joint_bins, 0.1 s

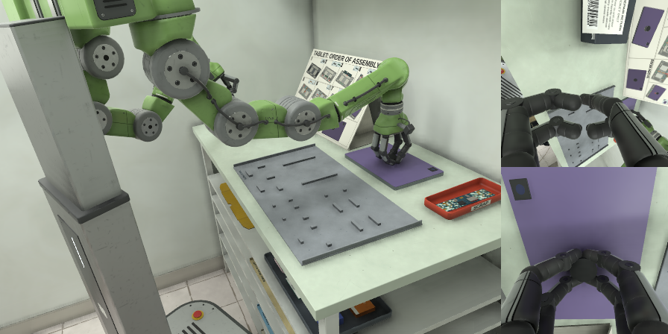R joints 18 35 30 40 134 129 -38, 630 -381 23, 3 -1 -100, -89 45 -3, 0, tips 20 -10 143, 18 5 144, -18 5 143, -18 -7 144. L joints 4 -27 79 88 131 163 -94, 471 131 179, 35 -34 -87, 75 -45 48, 0, tips 0 0 147, 18 -11 108, -18 -11 108, -18 11 109. Torso joints 665. Base. Camera -306 -848 540, 58 68 -45, 72 -68 -12

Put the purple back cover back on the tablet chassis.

128 128 128 128 128 128 128 124 128 123 128 128 135 128 128 134 128 128 122 128 128 128 128 128 128 128 128 0 128 128 128 128 128 128 128 128 128 128 128 128 128 128 128 128
